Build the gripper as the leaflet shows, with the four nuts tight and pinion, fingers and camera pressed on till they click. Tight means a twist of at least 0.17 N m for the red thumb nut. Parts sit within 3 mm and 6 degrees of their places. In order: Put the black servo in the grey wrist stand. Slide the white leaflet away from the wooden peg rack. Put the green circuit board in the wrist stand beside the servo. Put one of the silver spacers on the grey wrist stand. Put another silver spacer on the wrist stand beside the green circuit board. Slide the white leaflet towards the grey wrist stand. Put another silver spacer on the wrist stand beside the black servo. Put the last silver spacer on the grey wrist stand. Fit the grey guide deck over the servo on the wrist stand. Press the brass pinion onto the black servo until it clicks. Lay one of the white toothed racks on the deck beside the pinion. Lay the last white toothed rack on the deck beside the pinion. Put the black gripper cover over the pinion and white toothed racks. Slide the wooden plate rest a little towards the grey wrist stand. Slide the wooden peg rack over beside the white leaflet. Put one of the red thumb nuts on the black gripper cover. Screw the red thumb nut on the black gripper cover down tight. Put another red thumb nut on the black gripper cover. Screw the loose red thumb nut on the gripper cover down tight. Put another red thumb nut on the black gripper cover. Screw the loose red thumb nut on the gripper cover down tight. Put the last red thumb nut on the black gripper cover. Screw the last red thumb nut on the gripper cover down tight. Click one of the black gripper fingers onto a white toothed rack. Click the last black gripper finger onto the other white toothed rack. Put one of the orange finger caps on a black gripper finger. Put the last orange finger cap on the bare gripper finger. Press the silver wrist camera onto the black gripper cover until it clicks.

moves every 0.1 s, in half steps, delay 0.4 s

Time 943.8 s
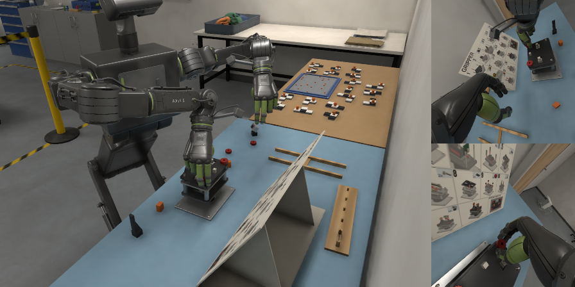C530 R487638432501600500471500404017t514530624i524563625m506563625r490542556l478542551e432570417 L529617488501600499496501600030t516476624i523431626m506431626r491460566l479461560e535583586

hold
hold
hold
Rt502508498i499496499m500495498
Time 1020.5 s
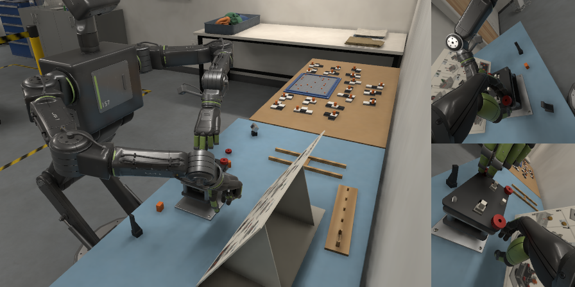C530 R498655424501600500558499582029t515525625i524569626m506569626r490540566l479539560e412598403 L484636466501600500506500600029t515475624i524431625m506431625r490460566l479461559e498581565

L498498499500408500500e493488431
L496498499500404500500
L498498499501404498500
L498498499502406501500e476498409
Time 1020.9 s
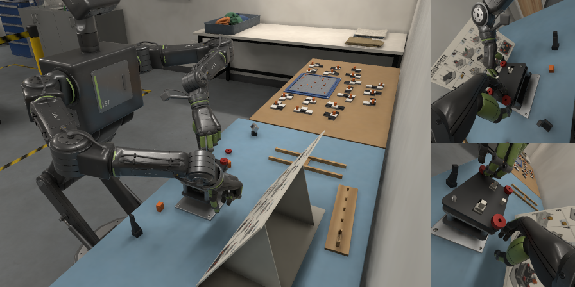C530 R498655424501600500558499582029t515525625i524569626m506569626r490540566l479539560e412598403 L484635466500600500448501585029t515475624i524431625m506431625r490460566l479461559e498579559

L498498499502406501500
L497498501502404501500e464470415
L497500503502404501500e452438418
L499500502503406499500t500495500i500505500m500504500e448442425
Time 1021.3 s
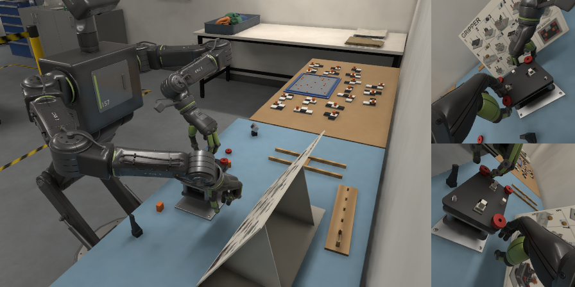C530 R498655424501600500558499582029t515525625i524569626m506569626r490540566l479539560e412598403 L484635466500600499405500530029t515475624i524431625m506431625r490460566l479461559e495578541

L499504502500422500500
L499504502500442500500t500495500i500505500m500504500
L499504504500466500500t500495500i500503500m500505500
Lt500498500i499500500m500499500
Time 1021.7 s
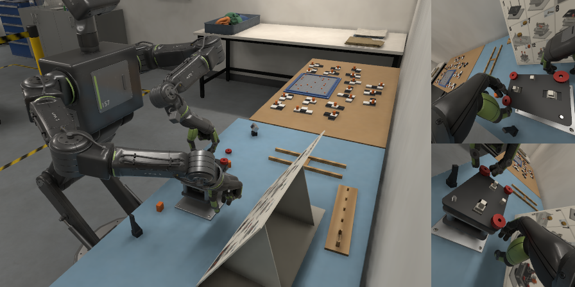C530 R498655424501600500558499582029t515525625i524569626m506569626r490540566l479539560e412598403 L484636466500600500408500460027t515474625i524432625m506432625r490460566l479461559e486569524

L497500503t500495498i499503499m500502499r500500499
L497500501500504500500t501490497i499506498m500504498r500500497l500499498
L499500502500520500500t501486495i499509497m500507497l501500497e510512509
L499500504500542500500r500500497
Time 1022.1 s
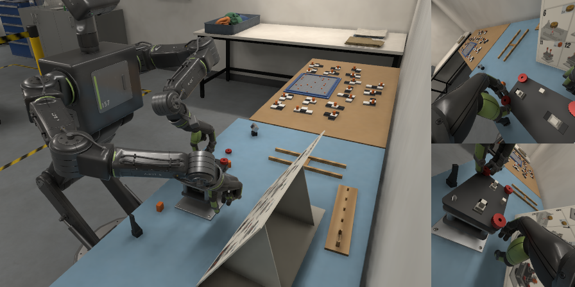C530 R498655424501600500558499582029t515525625i524569626m506569626r490540566l479539560e412598403 L484637466501600500423500436020t515471625i524436626m506435626r490460566l479461559e483571520

L499500504500566500500r500500497l501500498
L499498504500584500500i499508498r500500497l500500498
L499498504500592500500r500500497l500500498
L499498504500594500500r500500497l500500498e528482572
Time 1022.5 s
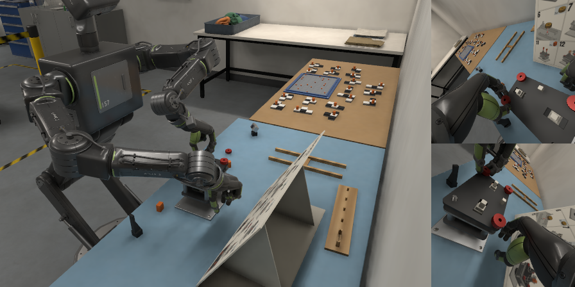C530 R498655424501600500558499582029t515525625i524569626m506569626r490540566l479539560e412598403 L484637466501600500414501449017t515469624i524436625m506436624r490460563l479461557e485572522

L499498504500594500500t500490497i499507498m500505499l500499498
L499498504500594500500t500492498i499506498m500504499r500499497l500499498
L499498504500594500500l500499498e522506584
L499498502502594501500
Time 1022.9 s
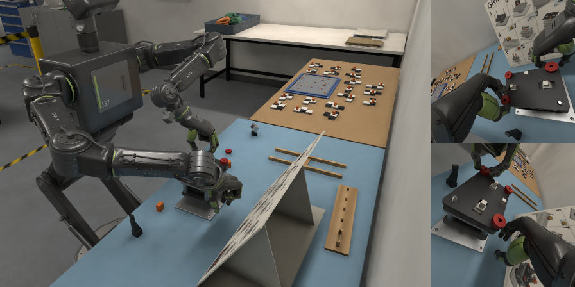C530 R498655424501600500558499582029t515525625i524569626m506569626r490540566l479539560e412598403 L484637466501600500401501514017t516468624i524436625m506436624r490460560l479461554e491568535

L499498502501590503500t500490497r500499499l500499499e511506571
L499498504499586502500t500488496i498507498m500506498
L499498504497580501500r499499499l500499499
L499498502499572502500t500488497i499508498r499499499
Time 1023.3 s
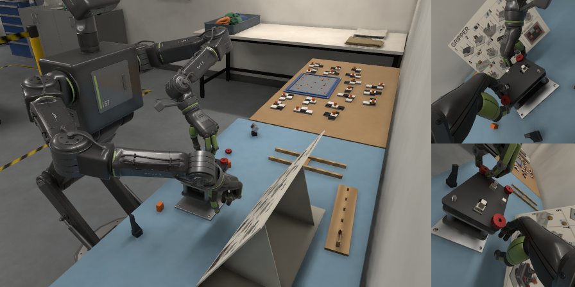C530 R498655424501600500558499582029t515525625i524569626m506569626r490540566l479539560e412598403 L484637466501600501434500576018t516469624i524436625m506436625r490459557l479460552e495569553

L499498502500566500500i499508498
L498498499500564500500r500498499
L498498499499564502500t500490497i499507498m500505498e510572495
Re503504503 L497498501500568500500t500491498i499505499m500504499e508596488
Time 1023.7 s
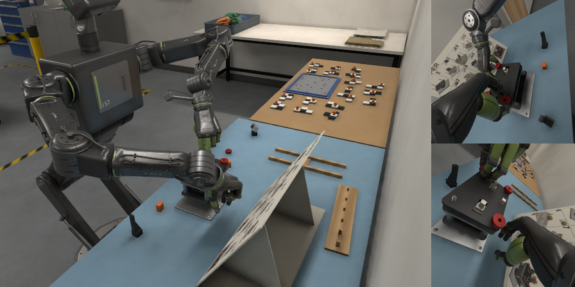C530 R498655424501600500558499582029t515525625i524569626m506569626r490540566l479539560e412598403 L484637466501600500490500599017t516468623i524436625m506436625r490458556l478459551e497570563

L499498502500578500500t500489497i499505499e502588467
L499498502500586500500t500491498i499505499m500503499
L497498501500578500500m500504498
L497498501500560500500t500492498
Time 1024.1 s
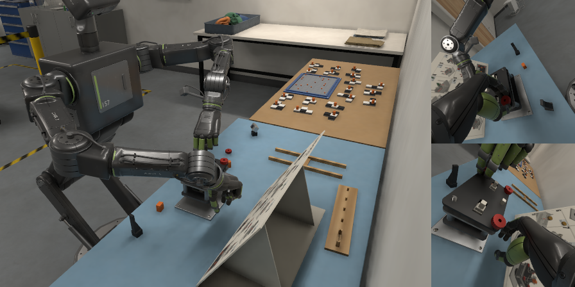C530 R498655424501600500558499582029t515525625i524569626m506569626r490540566l479539560e412598403 L484637466501600500538500593017t515469624i524437625m506436625r490457555l478458551e498584562

L497498501500534500500t500491497
Lm500503499
hold
hold
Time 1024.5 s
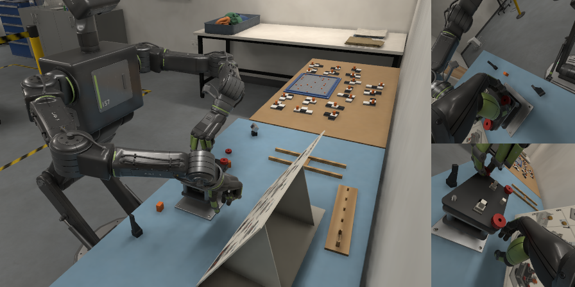C530 R498655424501600500558499582029t515525625i524569626m506569626r490540566l479539560e412598403 L485637466500600500581500559018t515469624i524437626m506436625r490457555l478458551e497592551

Lt500493498i499503499m500502499
Lt500497500i500501500m500501500
Lt500501500i500499500m500499500
Lt500503500i500497500m500497500
L499498502t500504500i500496500m500496500
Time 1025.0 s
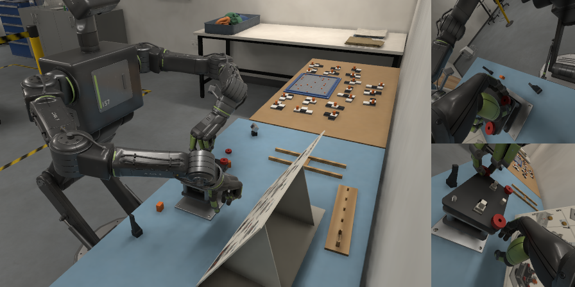C530 R498655424501600500558499582029t515525625i524569626m506569626r490540566l479539560e412598403 L484637466500600500584500555019t515471624i524436626m506436625r490457555l478458551e497592550

hold
Li500497500r500501502l500501501
Lr500502504l500501503
Lr500504505l501502506
L499496502m500499500r500502506
L499496502500498500500l500501503
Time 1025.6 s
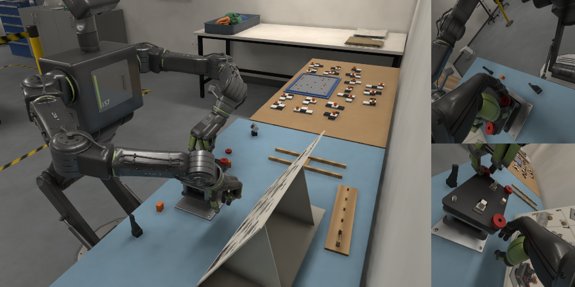C530 R498655424501600500558499582029t515525625i524569626m506569626r490540566l479539560e412598403 L485637466500600500584500555027t515474624i524432626m506432625r490457556l478459551e497592550

L497494501500480500500l500500502
L497492503498458499500r500500502l500500502e507484538
L499492504499434497500r500500502
L499492504501416498500r500500502l501500502
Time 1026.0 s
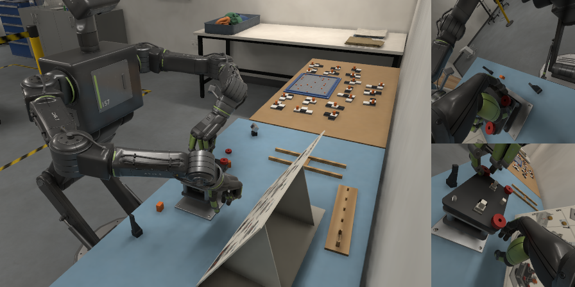C530 R498655424501600500558499582029t515525625i524569626m506569626r490540566l479539560e412598403 L485637466500600500583500555028t515475624i524431626m506431625r490460562l479461556e497592550

L497494503499414502500r500500502
L495496503497420501500
L496498501498424499500
L496498501500426500500
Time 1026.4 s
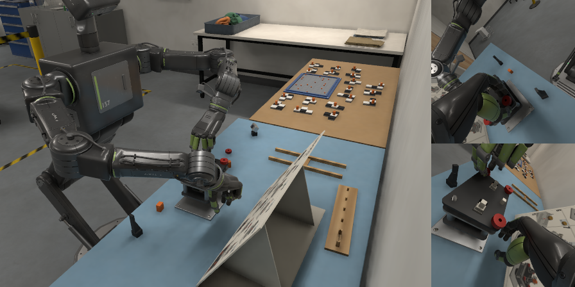C530 R498655424501600500558499582029t515525625i524569626m506569626r490540566l479539560e412598403 L485636466502600500550499587028t515475624i524431626m506431625r490460565l478461559e498587560

L497498501499426502500e499490489
L497498501499422502500
L498498499500414500500
L498498499500408500500
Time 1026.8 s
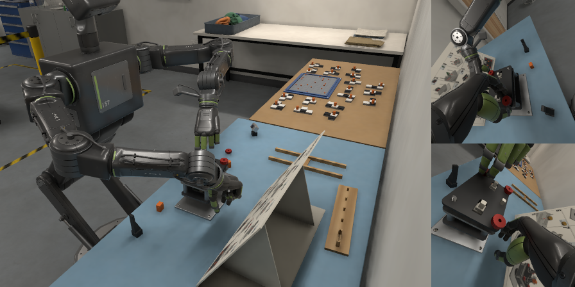C530 R498655424501600500558499582029t515525625i524569626m506569626r490540566l479539560e412598403 L484636466501600500494500600028t515475624i524431626m506431625r490460566l479461559e498580564

L498498499500406500500e490494424
L498498499501406498500
L498496499501404498500e477494407
L498498499500404500500
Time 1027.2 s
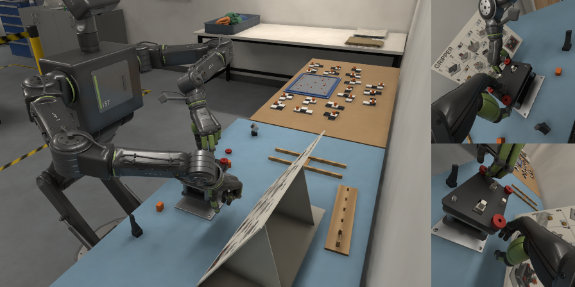C530 R498655424501600500558499582029t515525625i524569626m506569626r490540566l479539560e412598403 L484636466500600500436500577028t515475624i524431626m506431625r490460566l479461559e498579556

L497498501502406501500e466480414
L497500501504406501500e455444417
L497502501502404501500t500498500i500503500m500502500e449440423
L497504501500416500500t500495500i500506500m500504500e456462440
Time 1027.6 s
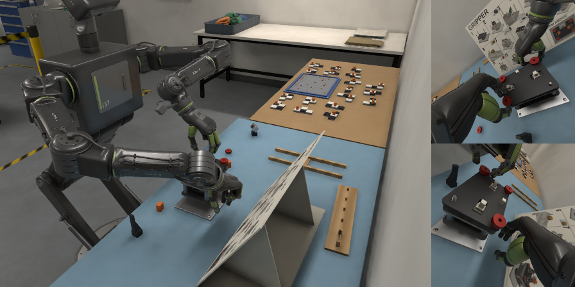C530 R498655424501600500558499582029t515525625i524569626m506569626r490540566l479539560e412599403 L484635466501600499401501515028t515475624i524431626m506431625r490460566l479461559e494579538

L499502502500436500500m500504500
L501502503500462500500t500495500m500504500e492522479
Lt500496500i500500499m500499500e502528492
L497500503500498500500t500497499i499503499m500501500
